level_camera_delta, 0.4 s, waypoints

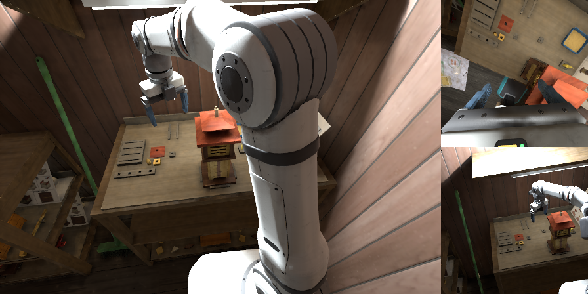R -161 371 495, 0 100 1, 78 0 62, 102. Head -6 46. Camera 722, 0 72 69, 100 0 0

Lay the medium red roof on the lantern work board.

R601453511500543499507 E500500
